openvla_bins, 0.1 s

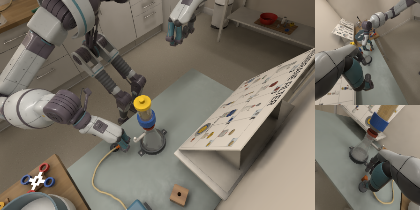R -158 149 694, 10 57 81, 91 28 -31, 34, tips 21 31 153, 30 85 154, 6 85 155. L 90 -238 646, 9 58 81, 65 -65 39, 20, tips 24 -30 133, 25 -87 135, 9 -54 93. Camera 1525, -9 -59 -80

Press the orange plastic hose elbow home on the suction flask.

128 129 129 128 128 128 74 128 128 128 128 128 128 128 128 128 128 128 128 128 128 128 44 128 128 128 128 128 128 128 128 128
